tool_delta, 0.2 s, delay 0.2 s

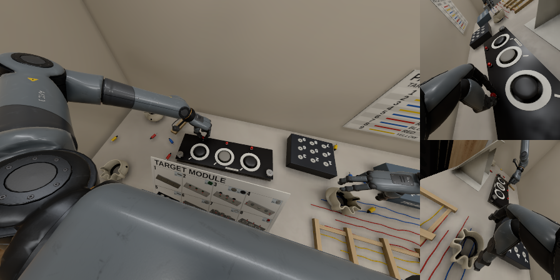R 549 531 118, 0 100 0, -93 0 37, 96, tips 17 -13 122, 29 102 125, 6 107 125, -13 40 67. L -33 593 405, 0 100 0, -100 0 2, 0, tips 16 -33 123, 24 -55 125, 6 -45 63, -14 -43 56. Base. Head 17 57. Camera 664, 0 84 54, 100 0 0

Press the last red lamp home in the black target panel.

Rt500500500i501504498m500500500r500500500 L501500503500500500501t504483494i498518492m500500500r500500500 B500500500
